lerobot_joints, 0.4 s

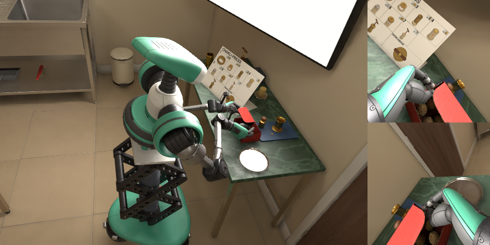R joints 45 8 -73 91 -29 -90 169, 560 49 872, 85 38 -36, 34 -93 -16, 0, tips 15 38 124, 24 52 126, 5 52 125, -10 43 56, -22 42 51. L joints 2 13 -13 115 -22 -48 120, 566 189 871, 80 -47 -37, -44 -88 16, 0, tips 16 -38 124, 24 -53 125, 8 -54 127, -10 -43 56, -22 -42 51. Torso joints 246. Base. Camera -182 -894 1920, 24 69 -68, 96 -25 10
{"right_j1.pos": 45.0, "right_j2.pos": 8.1, "right_j3.pos": -72.6, "right_j4.pos": 91.0, "right_j5.pos": -28.6, "right_j6.pos": -90.2, "right_j7.pos": 169.0, "right_grip.pos": 0, "right_thumb_x.pos": 15.1, "right_thumb_y.pos": 38.1, "right_thumb_z.pos": 124.1, "right_index_x.pos": 24.1, "right_index_y.pos": 51.8, "right_index_z.pos": 126.1, "right_middle_x.pos": 4.8, "right_middle_y.pos": 51.9, "right_middle_z.pos": 125.1, "right_ring_x.pos": -9.9, "right_ring_y.pos": 43.1, "right_ring_z.pos": 56.1, "right_little_x.pos": -21.8, "right_little_y.pos": 41.7, "right_little_z.pos": 51.1, "left_j1.pos": 2.1, "left_j2.pos": 13.2, "left_j3.pos": -12.7, "left_j4.pos": 115.4, "left_j5.pos": -22.2, "left_j6.pos": -48.3, "left_j7.pos": 120.2, "left_grip.pos": 0, "left_thumb_x.pos": 16.0, "left_thumb_y.pos": -38.2, "left_thumb_z.pos": 124.2, "left_index_x.pos": 24.0, "left_index_y.pos": -52.6, "left_index_z.pos": 125.5, "left_middle_x.pos": 8.5, "left_middle_y.pos": -54.0, "left_middle_z.pos": 126.6, "left_ring_x.pos": -10.2, "left_ring_y.pos": -43.5, "left_ring_z.pos": 55.8, "left_little_x.pos": -22.0, "left_little_y.pos": -41.9, "left_little_z.pos": 51.1, "t1.pos": 246.1, "forward.pos": 0.0, "left.pos": 0.0, "turn_left.pos": 0.0}

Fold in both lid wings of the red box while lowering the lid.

{"right_j1.pos": 42.7, "right_j2.pos": 9.1, "right_j3.pos": -76.3, "right_j4.pos": 89.5, "right_j5.pos": -38.1, "right_j6.pos": -88.8, "right_j7.pos": 168.0, "right_grip.pos": 0, "right_thumb_x.pos": 17.1, "right_thumb_y.pos": 58.1, "right_thumb_z.pos": 115.3, "right_index_x.pos": 20.1, "right_index_y.pos": 38.8, "right_index_z.pos": 120.0, "right_middle_x.pos": 4.9, "right_middle_y.pos": 42.5, "right_middle_z.pos": 120.5, "right_ring_x.pos": -10.0, "right_ring_y.pos": 43.3, "right_ring_z.pos": 56.0, "right_little_x.pos": -21.4, "right_little_y.pos": 41.7, "right_little_z.pos": 51.0, "left_j1.pos": -2.9, "left_j2.pos": 12.2, "left_j3.pos": -11.9, "left_j4.pos": 113.3, "left_j5.pos": -34.0, "left_j6.pos": -36.0, "left_j7.pos": 123.6, "left_grip.pos": 0, "left_thumb_x.pos": 15.0, "left_thumb_y.pos": -59.3, "left_thumb_z.pos": 115.2, "left_index_x.pos": 20.8, "left_index_y.pos": -42.6, "left_index_z.pos": 121.5, "left_middle_x.pos": 5.3, "left_middle_y.pos": -40.7, "left_middle_z.pos": 119.8, "left_ring_x.pos": -10.3, "left_ring_y.pos": -43.7, "left_ring_z.pos": 55.5, "left_little_x.pos": -21.3, "left_little_y.pos": -41.1, "left_little_z.pos": 51.1, "t1.pos": 246.3, "forward.pos": 0.0, "left.pos": 0.0, "turn_left.pos": 0.0}
